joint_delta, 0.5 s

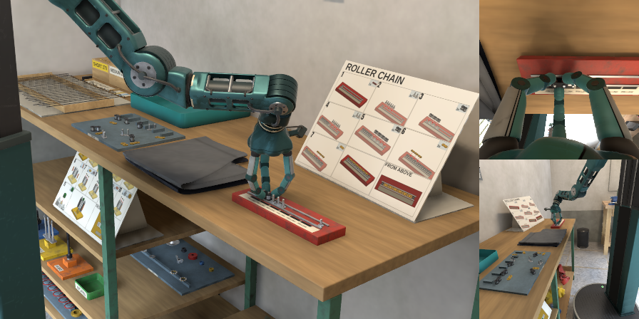R joints 70 36 54 39 -102 76, 304 -419 39, 0 0 -100, -79 -62 0, 15, tips 0 -15 152, 13 8 152, -15 8 152. Torso joints 762. Base. Camera -835 -966 551, 83 45 -33, 49 -87 3

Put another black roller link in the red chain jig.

R497505489499505499502t500498500i502501500m499501500 B500500500
